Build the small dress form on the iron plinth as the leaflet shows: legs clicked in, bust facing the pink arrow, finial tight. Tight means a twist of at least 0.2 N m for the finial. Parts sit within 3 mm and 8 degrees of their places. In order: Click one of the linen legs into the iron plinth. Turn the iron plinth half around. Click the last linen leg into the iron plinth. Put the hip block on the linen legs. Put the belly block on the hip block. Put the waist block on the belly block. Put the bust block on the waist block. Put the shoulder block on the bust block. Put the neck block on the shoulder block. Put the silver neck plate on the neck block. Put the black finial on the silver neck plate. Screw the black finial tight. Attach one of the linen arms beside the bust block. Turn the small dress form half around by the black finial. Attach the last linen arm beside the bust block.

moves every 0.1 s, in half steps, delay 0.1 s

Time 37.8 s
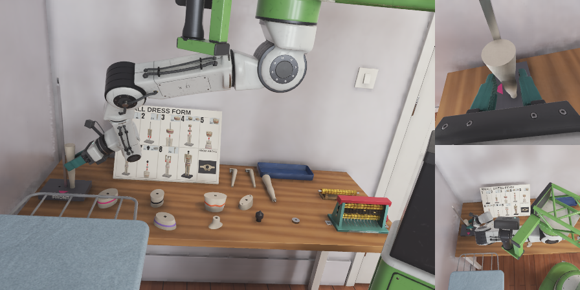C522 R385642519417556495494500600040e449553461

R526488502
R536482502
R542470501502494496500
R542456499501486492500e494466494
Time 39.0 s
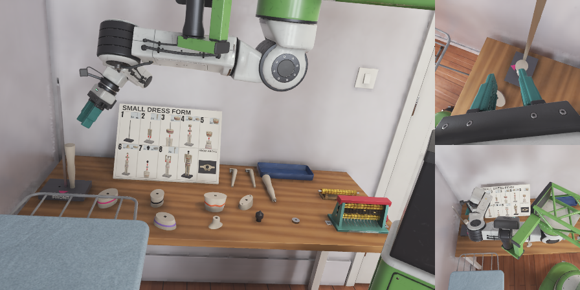C522 R399603517452581467442499582040e446528458

R508378501525444476500
R506380502527444478500e508440501
R500386502529446482500e512430499
R494394504531446486500e512440497
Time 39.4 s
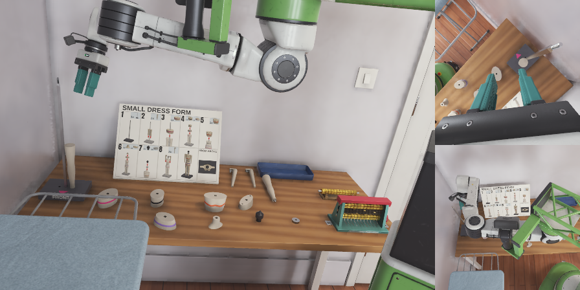C522 R400575518483594470412499547040e447517458

R474420506531448488500
R452452505529450490500
R434486502526456494500
R426508501522464499500
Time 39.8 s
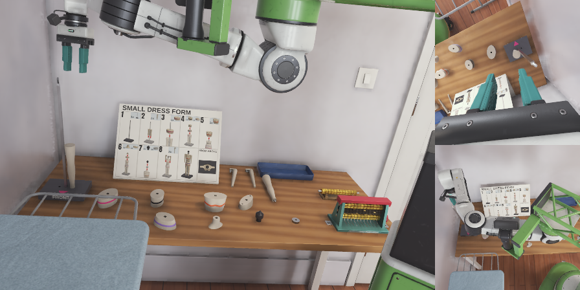C522 R393560519499599489401500511040e449509458

R436518500516474501500
R456516499512482501500
R476508500506490502500
hold
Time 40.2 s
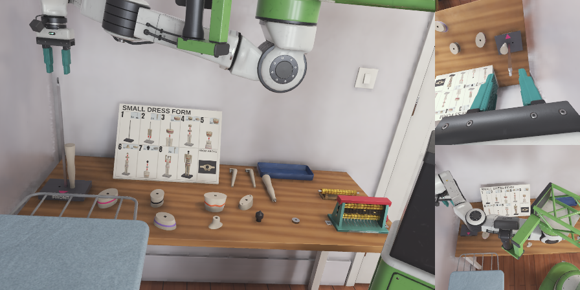C522 R381563518501600500400501493040e448513464

hold
hold
R500510500
R500522500
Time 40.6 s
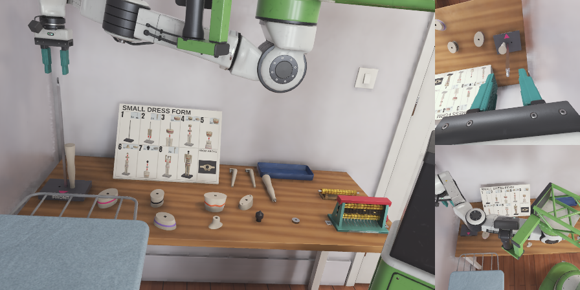C522 R381564519500600500400500493040e448514465

R500540500
R500552502
R500562502
R500562500
